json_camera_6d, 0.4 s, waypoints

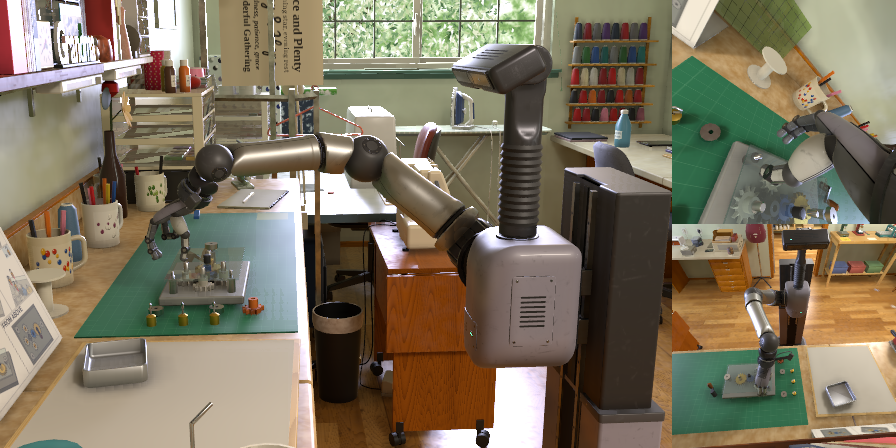R -314 57 1463, 1 97 24, -95 -6 30, 43, tips 13 11 104, 20 67 105, 5 67 105, -8 34 55. Base. Camera 496, 0 -97 -23
{"arm": {"position": [-0.314, 0.057, 1.463], "rotation": [-0.309, 0.232, -0.922, -0.951, -0.064, 0.302], "gripper": 0.043, "thumb": [0.013, 0.011, 0.104], "index": [0.020, 0.067, 0.105], "middle": [0.005, 0.067, 0.105], "ring": [-0.008, 0.034, 0.055]}, "base": [0.000, 0.000, 0.000]}

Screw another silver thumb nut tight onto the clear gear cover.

{"arm": {"position": [-0.332, 0.102, 1.400], "rotation": [-0.002, 0.239, -0.971, -1.000, 0.007, 0.004], "gripper": 0.042, "thumb": [0.012, 0.012, 0.104], "index": [0.020, 0.067, 0.105], "middle": [0.005, 0.066, 0.105], "ring": [-0.008, 0.034, 0.055]}, "base": [0.000, 0.000, 0.000]}
